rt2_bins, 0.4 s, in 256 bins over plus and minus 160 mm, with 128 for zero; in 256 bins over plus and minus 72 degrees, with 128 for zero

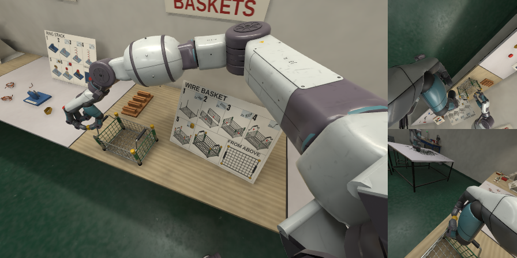R 696 160 1007, -19 19 -96, 42 90 9, 3, tips 25 40 133, 27 71 136, 9 56 78. L 523 592 1135, 33 -94 3, 5 4 100, 5, tips 24 -40 133, 27 -76 136, 9 -54 93. Base. Head -27 51. Camera 160 -35 1481, 56 -29 -77, -46 -89 0

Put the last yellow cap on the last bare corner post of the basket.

0 128 134 105 128 128 139 255 128 128 128 128 128 128 128 128 128 128 128 128 128 128 128 245 128 128 128 128 128 128 128 128 128 128 128 128 128 128
